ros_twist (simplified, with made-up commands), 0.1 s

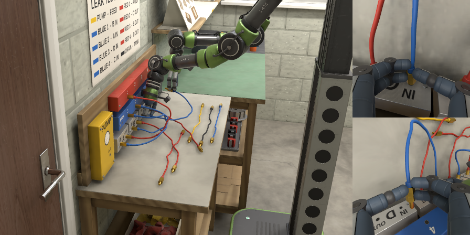R 555 -21 983, 0 50 -87, -1 87 50, 5, tips 0 -13 128, 12 8 129, -12 10 130. L 634 117 904, 17 -21 -96, 7 98 -20, 3, tips 0 10 126, 12 -8 131, -12 -11 131. Base. Camera 192 1701 1614, 18 -90 -40, -98 -20 2

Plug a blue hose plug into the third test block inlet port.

right_twist: {linear: {x: -0.003, y: 0.000, z: 0.002}, angular: {x: 0.00, y: 0.00, z: 0.00}}
right_gripper: {position: 0.000}
right_thumb: {thumb_x: 0.000, thumb_y: 0.000, thumb_z: 0.000}
right_index: {index_x: 0.000, index_y: 0.000, index_z: 0.000}
right_middle: {middle_x: 0.000, middle_y: 0.000, middle_z: 0.000}
left_twist: {linear: {x: 0.020, y: 0.000, z: 0.004}, angular: {x: 0.00, y: 0.00, z: 0.00}}
left_gripper: {position: 0.000}
left_thumb: {thumb_x: 0.000, thumb_y: 0.000, thumb_z: 0.000}
left_index: {index_x: 0.000, index_y: 0.000, index_z: 0.000}
left_middle: {middle_x: 0.000, middle_y: 0.000, middle_z: 0.000}
cmd_vel: {linear: {x: 0.000, y: 0.000}, angular: {z: 0.00}}
